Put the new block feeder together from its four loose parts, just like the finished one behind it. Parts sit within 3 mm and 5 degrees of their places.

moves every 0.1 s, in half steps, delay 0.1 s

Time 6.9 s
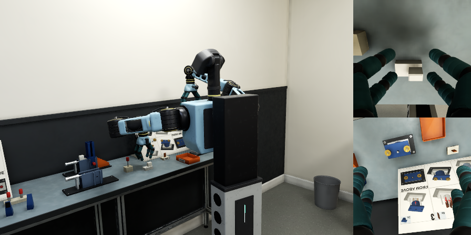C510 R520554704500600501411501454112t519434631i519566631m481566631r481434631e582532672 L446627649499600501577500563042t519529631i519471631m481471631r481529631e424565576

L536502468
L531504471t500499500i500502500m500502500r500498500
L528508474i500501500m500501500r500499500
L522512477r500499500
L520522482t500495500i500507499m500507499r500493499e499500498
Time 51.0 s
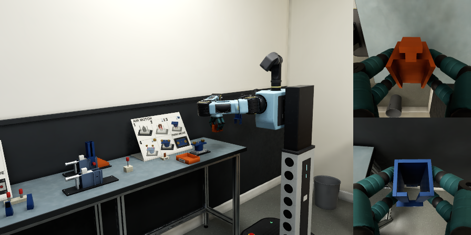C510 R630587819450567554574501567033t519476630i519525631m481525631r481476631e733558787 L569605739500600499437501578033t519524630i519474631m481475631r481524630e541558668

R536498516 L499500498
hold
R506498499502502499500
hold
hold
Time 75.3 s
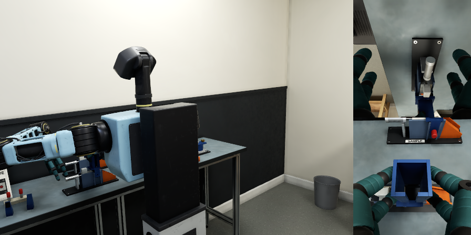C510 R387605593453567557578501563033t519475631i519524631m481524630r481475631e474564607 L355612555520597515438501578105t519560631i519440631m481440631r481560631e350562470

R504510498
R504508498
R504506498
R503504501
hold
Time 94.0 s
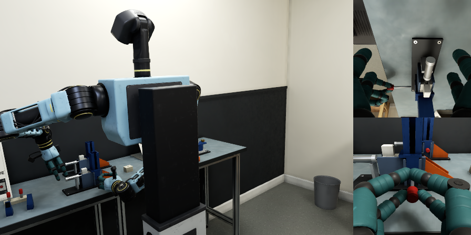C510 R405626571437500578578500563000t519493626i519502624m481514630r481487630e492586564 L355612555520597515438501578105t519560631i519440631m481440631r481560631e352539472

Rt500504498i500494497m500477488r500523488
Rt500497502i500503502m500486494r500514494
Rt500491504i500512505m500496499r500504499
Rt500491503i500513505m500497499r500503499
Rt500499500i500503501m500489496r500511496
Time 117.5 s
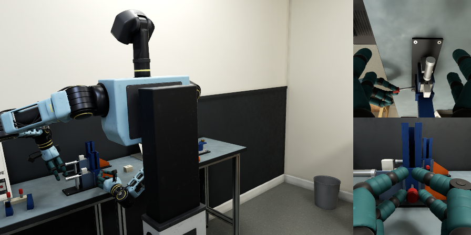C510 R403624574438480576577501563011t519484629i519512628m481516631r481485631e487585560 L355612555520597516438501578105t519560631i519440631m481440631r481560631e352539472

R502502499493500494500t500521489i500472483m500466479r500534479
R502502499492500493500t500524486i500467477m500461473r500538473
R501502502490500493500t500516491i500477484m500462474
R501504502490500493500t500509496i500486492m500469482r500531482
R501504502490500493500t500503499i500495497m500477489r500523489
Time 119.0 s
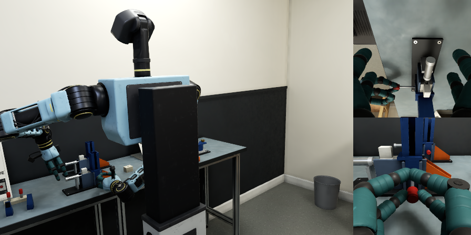C510 R402627574437499577577501563000t519492626i519502624m481514630r481487630e490585565 L355612555520597516438501578105t519560631i519440631m481440631r481560631e352539472

R497498508t500494503i500508504m500491497r500509497
R495498509t500490504i500514505m500497499r500502499
R497498508i500512505m500497499r500503499
R496498506t500506497i500492496m500480491r500520491
Rt500520489i500473483m500466479r500534479
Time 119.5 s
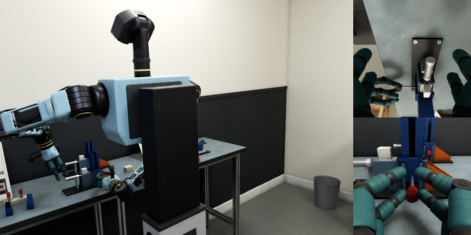C510 R401626576437499577577501563015t519483630i519514629m481515631r481485631e489585566 L355612555520597515438501578105t519560631i519440631m481440631r481560631e352539472

R499500503t500524486i500467477m500461473r500539473
Rt500515491i500477484m500462474
Rt500508496i500487492m500469482r500531481
Rt500502500i500495498m500477489r500523489
Rt500496502i500504502m500486494r500514494
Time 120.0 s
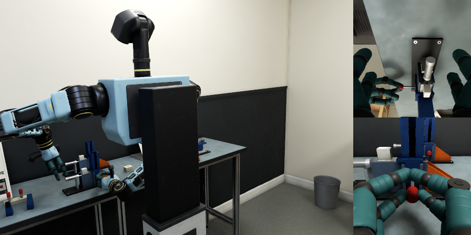C510 R400626577437499577577501563000t519492626i519503624m481514630r481487630e489585566 L355612555520597516438501578105t519560631i519440631m481440631r481560631e352539472

Rt500490504i500513505m500496498r500504498
Rt500490504i500514505m500497499r500503499
Rt500500501i500501501m500487495r500513495
Rt500516493i500480489m500471485r500529484
R503498501t500525486i500466477m500461473r500539473
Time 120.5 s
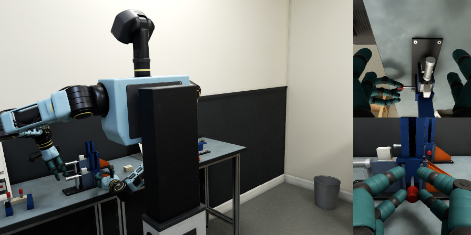C510 R400626577437499577577501563003t519489628i519508626m481514630r481486630e489585566 L355612555520597516438501578105t519560631i519440631m481440631r481560631e352539472

Rt500520488i500472481m500462474
R500498504t500511493i500483489m500466478r500534478
R498498505t500505498i500492496m500474486r500526486
R497500508t500499501i500500501m500483492r500518492
R497500508t500493503i500509504m500492497r500508497
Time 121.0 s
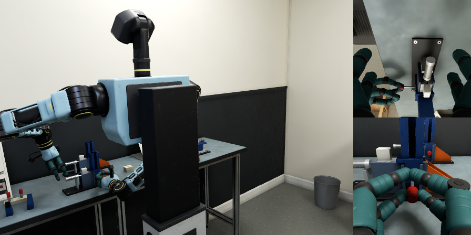C510 R400626577437499577577501563000t519492627i519503624m481514630r481486630e488584566 L355612555520597515438501578105t519560631i519440631m481440631r481560631e352539472

R495500509t500490504i500514505m500498499r500503499
R493498510t500493502i500511504m500495498r500505498
R493498510t500508496i500490495m500479490r500521490
R493500510t500521488i500471482m500465478r500534478
R495500509t500523487i500468478m500461474r500538473
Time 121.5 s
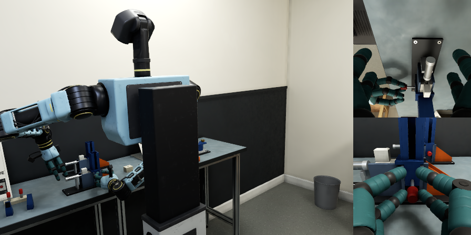C510 R398627580437499578577501563000t519492626i519504624m481514630r481487630e487584566 L355612555520597516438501578105t519560631i519440631m481440631r481560631e352539472

R495498509t500514492i500479485m500463475r500537474
R495498509t500508497i500488493m500470483r500530483
R495498509t500502500i500496498m500478489r500522489
R497498508t500496503i500505503m500487495r500513495
R496498506t500490504i500514505m500497499r500503499
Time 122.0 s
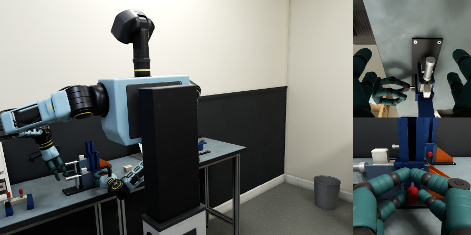C510 R396627582437499577577501563000t519491627i519504624m481514630r481486630e486583567 L355612555520597516438501578105t519560631i519440631m481440631r481560631e352539472

R496498506i500513505m500497499r500503499
R496498506t500500499i500499500m500487495r500513495
R498498505t500515493i500479489m500471485r500529485
R498498505t500525486i500466477m500461473r500539473
R498498505t500519489i500473481
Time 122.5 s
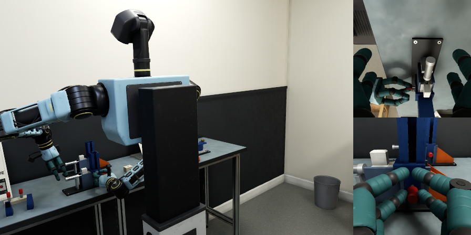C510 R395626583437499577577501563000t519492626i519503624m481514630r481487630e485583567 L355612555520597516438501578105t519560631i519440631m481440631r481560631e352539472

R498500505t500512494i500483489m500466478r500534478
R498500505t500505498i500492496m500474486r500526486
R498500505t500499501i500500501m500482492r500518492
R500498504t500493503i500509504m500492497r500508497
R500498504t500490504i500514505m500497499r500503499
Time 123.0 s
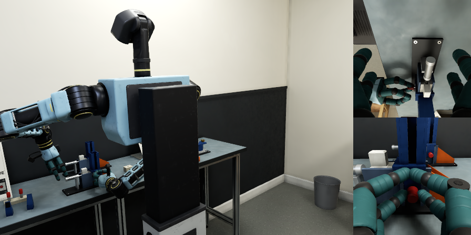C510 R394627584437499577577501563000t519490627i519505625m481515630r481486631e485583567 L355612555520597516438501578105t519560631i519440631m481440631r481560631e352539472

Rt500493503i500511504m500495498r500505498
Rt500508497i500490495m500479490r500521490
Rt500521489i500471482m500465479r500535478
Rt500524487i500468478m500461474r500538473
Rt500515491i500479485m500463475r500537474
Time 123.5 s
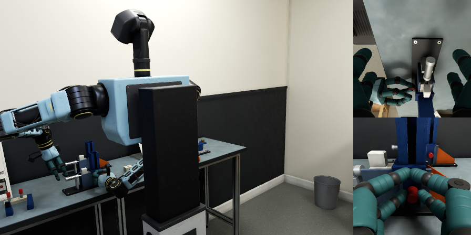C510 R394626584437499577577501563000t519493626i519502623m481514630r481487630e485583567 L355612555520597516438501578105t519560631i519440631m481440631r481560631e352539472

Rt500508496i500488493m500470483r500530482
Rt500502499i500496498m500478489r500522489
Rt500496502i500505503m500487495r500513495
Rt500490504i500514506m500497499r500503499
Rt500490504i500514505m500498499r500503499
Rt500502499i500497498m500484493r500517492
Rt500518491i500476486m500469482r500531482
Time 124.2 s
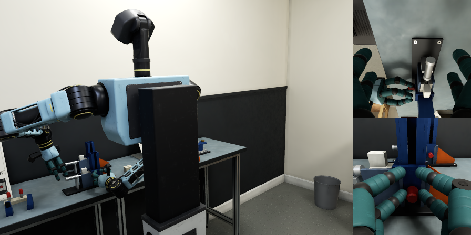C510 R394626584437499577577501563013t519484630i519513628m481515630r481486631e485583567 L355612555520597516438501578105t519560631i519440631m481440631r481560631e352539472

Rt500525486i500467477m500461473r500539473
Rt500518490i500475483m500462474
Rt500511495i500485491m500468481r500532480
Rt500504498i500494497m500476487r500524487
Rt500498501i500502501m500484493r500516493
Rt500492503i500511505m500494498r500506498
Rt500490504i500514506m500497499r500503499
Rt500496502i500506503m500492497r500508497
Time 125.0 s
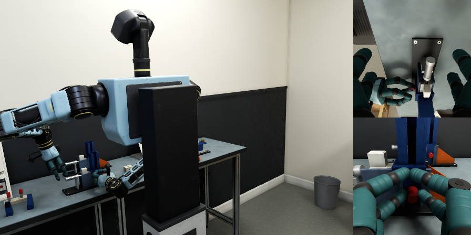C510 R394626584437499577577501563004t519487628i519507626m481515630r481486631e485583567 L355612555520597516438501578105t519560631i519440631m481440631r481560631e352539472

Rt500511495i500485492m500476488r500524487
Rt500524487i500469479m500463476r500537475
Rt500522487i500470479m500462474r500538473
Rt500514492i500481487m500464476r500536476
Rt500507497i500489494m500472484r500528484
Rt500501500i500498499m500480490r500520490
Rt500495503i500507503m500489496r500511496
Rt500490504i500514506m500498500r500503500
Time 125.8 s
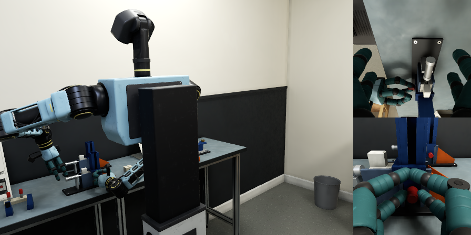C510 R394626584437499577577501563000t519491627i519503624m481514630r481486630e485583567 L355612555520597516438501578105t519560631i519440631m481440631r481560631e352539472

Rm500497499r500503499
R501498502t500502499i500497499m500485494r500515494
Rt500517492i500477487m500470484r500530483
R499500503t500525486i500466477m500461473r500539473
Rt500519489i500474482
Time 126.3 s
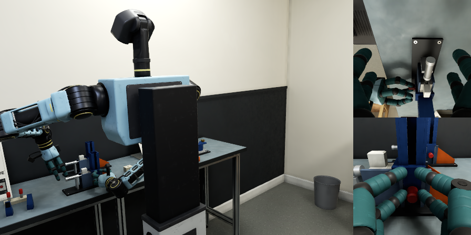C510 R394626585437499577577501563000t519492626i519503624m481514630r481486630e484583567 L355612555520597516438501578105t519560631i519440631m481440631r481560631e352539472

R501498502t500511494i500484490m500467479r500533479
R499498503t500505498i500493496m500475487r500525487
Rt500499501i500501501m500484493r500517493
R499500503t500493503i500510504m500493497r500507497
Rt500490503i500514505m500498499r500503499
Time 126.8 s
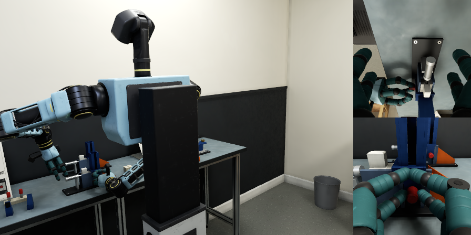C510 R394626585437499577577501563000t519491627i519504624m481514630r481486630e484583567 L355612555520597516438501578105t519560631i519440631m481440631r481560631e352539472

Rt500495502i500508503m500494498r500506498
Rt500510496i500487494m500477489r500522489
Rt500522488i500470481m500464477r500535477
Rt500522487i500469479m500461474r500538474
Rt500513492i500480486m500464476r500535476
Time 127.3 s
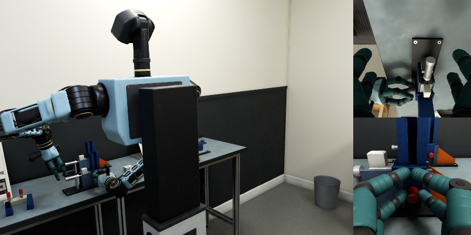C510 R393627585437499577577501563000t519493626i519503624m481514630r481487630e484583567 L355612555520597516438501578105t519560631i519440631m481440631r481560631e352539473

Rt500507496i500489493m500471484r500528484
Rt500501500i500497499m500480491r500520491
Rt500495503i500506503m500489496r500511496
R503498501t500490505i500514506m500497500r500502500
Rt500491503m500497499
R504498500t500506497i500493496m500480491r500519491
Rt500520489i500473483m500466479r500533479
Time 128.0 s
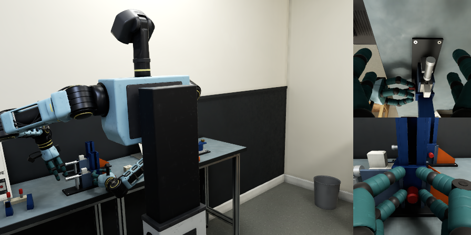C510 R393626585437499577577501563012t519485629i519513628m481515630r481486631e484583567 L355612555520597516438501578105t519560631i519440631m481440631r481560631e352539472

R505498497t500524486i500467477m500461473r500538473
Rt500515491i500478484m500462474
Rt500509496i500487492m500469482r500531482
Rt500502500i500495498m500477489r500523489
Rt500496502i500504502m500486494r500514494
Rt500490504i500513505m500496499r500504499
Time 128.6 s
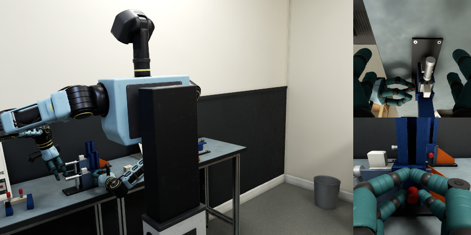C510 R394626584437499577577501563000t519492627i519503624m481514630r481486630e485583567 L355612555520597516438501578105t519560631i519440631m481440631r481560631e352539472

Rt500490503i500514505m500497499r500503499
Rt500501500i500501501m500487495r500513495
Rt500516493i500480489m500471485r500529485
Rt500525486i500466477m500461473r500539473
Rt500519489i500473481
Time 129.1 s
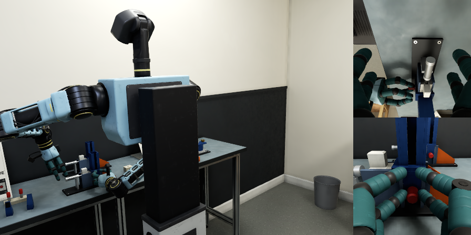C510 R394626585437499577577501563000t519492626i519504624m481514630r481487630e485583567 L355612555520597516438501578105t519560631i519440631m481440631r481560631e352539472

Rt500511494i500484490m500467479r500533479
Rt500504498i500492496m500475486r500525486
Rt500498501i500501500m500483492r500517492
Rt500492503i500510504m500493497r500507497
Rt500490504i500514506m500497499r500503499
Rt500495503i500508504m500493498r500506498
Rt500510496i500487494m500477489r500523489
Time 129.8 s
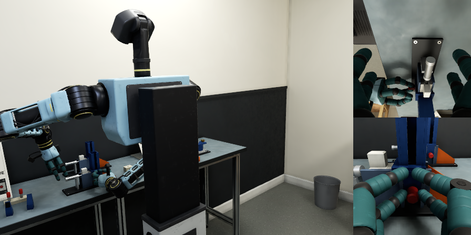C510 R394626585437499577577501563012t519484629i519512628m481515631r481485631e485583567 L355612555520597516438501578105t519560631i519440631m481440631r481560631e352539472

Rt500523488i500469481m500464477r500536477
Rt500523487i500469478m500462473r500538473
Rt500514492i500479486m500463476r500536475
Rt500508496i500488492m500471483r500529483
Rt500501499i500497498m500479490r500521490
Rt500495502i500505502m500488495r500512495
Rt500489504i500514505m500498499r500502499
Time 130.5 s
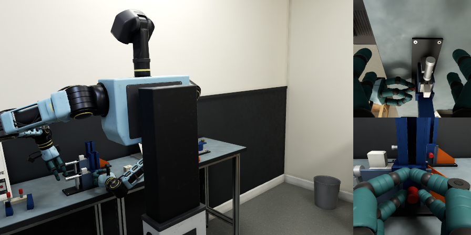C510 R394626585437499577577501563000t519491627i519504624m481514630r481486630e485583567 L355612555520597516438501578105t519560631i519440631m481440631r481560631e352539472

Rt500491504i500513505m500497499
Rt500502499i500498499m500485494r500515493
Rt500518491i500477487m500470483r500530483
Rt500525485i500466477m500461473r500539473
Rt500518490i500474483m500462474r500538474
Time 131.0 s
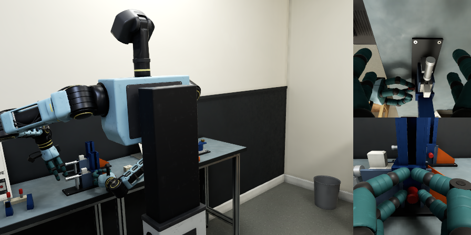C510 R394626585437499577577501563000t519493626i519503623m481514630r481487630e485583567 L355612555520597516438501578105t519560631i519440631m481440631r481560631e352539472

Rt500511495i500484491m500467480r500533480
Rt500505498i500493496m500475487r500525487
Rt500499501i500501501m500483493r500516493
Rt500493503i500510504m500493497r500507497
Rt500490504i500514505m500497499r500503499
Rt500493503i500511505m500497499r500503499
Rt500507497i500492496m500482492r500518492
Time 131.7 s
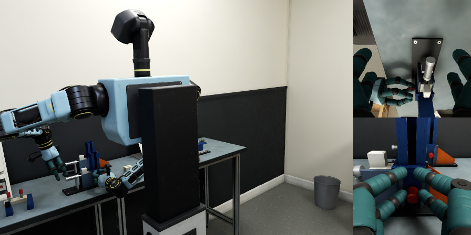C510 R394626585437499577577501563014t519483630i519514628m481515630r481485630e485583567 L355612555520597516438501578105t519560631i519440631m481440631r481560631e352539472

Rt500520490i500473484m500467481r500532481
Rt500524486i500466477m500461473r500539473
Rt500516491i500477484m500462474r500538474
Rt500511495i500484490m500467480r500533480
Rt500505498i500492496m500475487r500525487
Rt500498501i500501501m500483493r500517493
Rt500492503i500510504m500493497r500507497
Rt500490504i500514505m500497499r500503499
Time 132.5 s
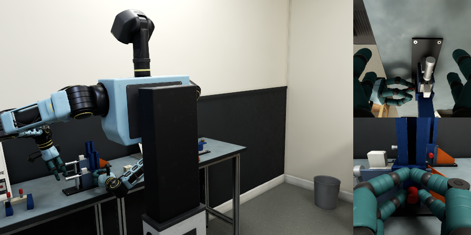C510 R394626585437499577577501563000t519490628i519505625m481515630r481486630e485583567 L355612555520597516438501578105t519560631i519440631m481440631r481560631e352539472

Rt500494503i500510504m500495499r500505499
Rt500509496i500489495m500479490r500521490
Rt500522488i500470482m500465478r500535478
Rt500524486i500467478m500461473r500539473
Rt500515491i500478484m500462474
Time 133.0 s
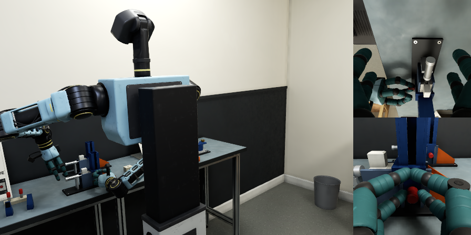C510 R394626585437499577577501563000t519493626i519503624m481514630r481487630e485583567 L355612555520597516438501578105t519560631i519440631m481440631r481560631e352539472

Rt500510495i500485490m500468480r500532480
Rt500504498i500493496m500476487r500524487
Rt500497501i500502500m500484493r500516493
Rt500491504i500511505m500494498r500506498
Rt500489504i500514505m500498499r500502499
Rt500489504i500515505m500502500r500498500
Rt500488502i500516503m500508500r500492500
Rt500488501i500515502m500511500r500488500
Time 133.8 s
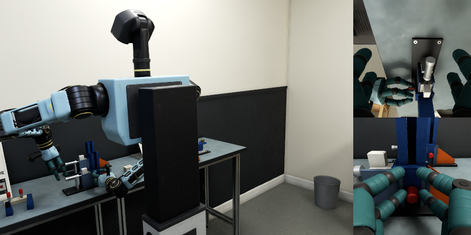C510 R394626585437499577577501563020t519480631i519517629m481516631r481484631e485583567 L355612555520597516438501578105t519560631i519440631m481440631r481560631e352539472

Rt500492500m500510500r500489500
Ri500506501
hold
Rt500501500i500500501
Ri500499500
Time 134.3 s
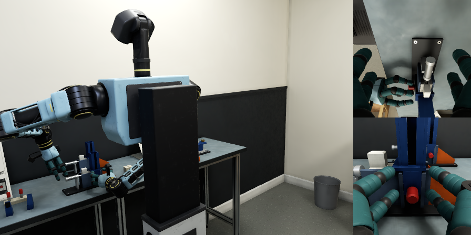C510 R394626585437499577577501563041t519472631i519529631m481527631r481472631e485583567 L355612555520597516438501578105t519560631i519440631m481440631r481560631e352539472

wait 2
R506498495499500498500i500501500m500502500r500499500 L505496496
R513498490497500497500t500497500i500503500m500504500r500496500 L506494493
R520496482496500495500 L509490487
R526494475494500496500t500494500i500505500m500506500r500494500 L512486483
R530490469493500494500i500505500 L514482478
R532488463490500493500t500495500i500506500m500506500r500494500 L514480474
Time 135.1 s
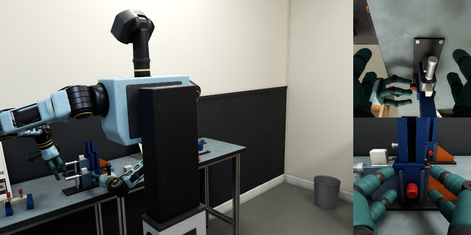C510 R397626581437503577577501563048t519467631i519532631m481532631r481468631e489584568 L356610553520597516438500578105t519560631i519440631m481440631r481560631e352538469

R533484463490500492500t500496500 L516478473
R533482463489500490500t500495500i500506500m500506500r500494500 L516478473
R535478466489500490500t500496500 L514478474
R535472466487500491500t500495500i500506500m500506500r500494500 L514478474
R534466469487500491500t500496500 L512476473
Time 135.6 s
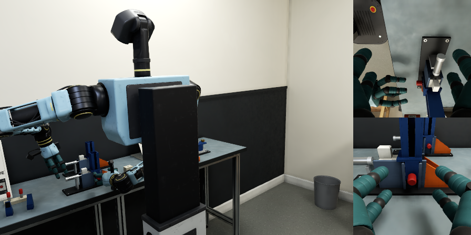C510 R403623573437514576577501563062t519461631i519539631m481539631r481461631e496585571 L359606547520597516437500578105t519560631i519440631m481440631r481560631e352535463

R532462470487500491500t500495500i500505500m500505500r500495500 L514476474
R531458471489500490500t500496500i500504500m500504500r500496500e517498514 L513478472
R530456473489502490500t500495500i500505500m500506500r500495500e499490527 L514480474
R526456479489502490500i500504500r500496500e480482538 L512482474
R523460483490502492500t500497500i500504500r500496500e469476543 L512484477
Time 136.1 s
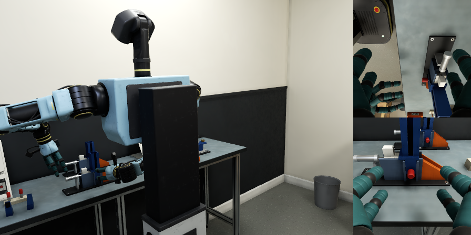C510 R410615567439527574577501563075t519454631i519546631m481546631r481455631e499584575 L361601541520597516437500578105t519560631i519440631m481440631r481560631e353533457

R519468489492500493500t500498500e471476538 L510488482
R516474491494500496500e478480528 L509490487
R511484495497500497500e485488516
hold
hold
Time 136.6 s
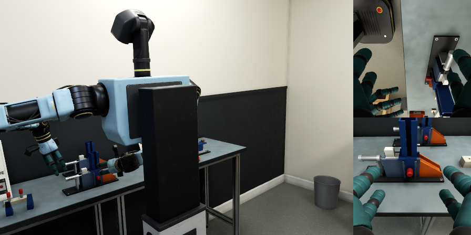C510 R413609565440533573577501563081t519452631i519548631m481548631r481452631e495580581 L362599538520597516438500578105t519560631i519440631m481440631r481560631e353531454

hold
hold
hold
hold
hold
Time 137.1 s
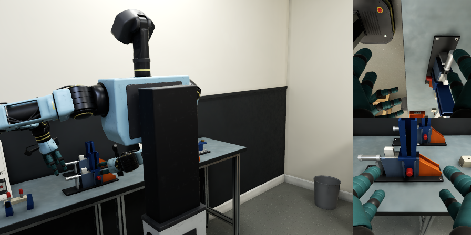C510 R413609565440533573577501563081t519452631i519548631m481548631r481452631e495580581 L362599538520597515438501578105t519560631i519440631m481440631r481560631e353531454

hold
hold
hold
hold
hold
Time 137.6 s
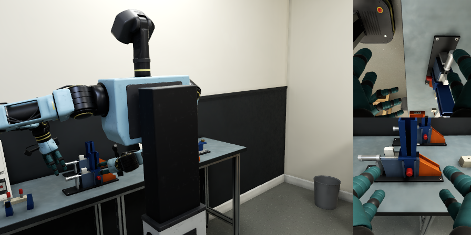C510 R413609565440533573577501563081t519452631i519548631m481548631r481452631e495580581 L362599538520597516438501578105t519560631i519440631m481440631r481560631e353531454

done
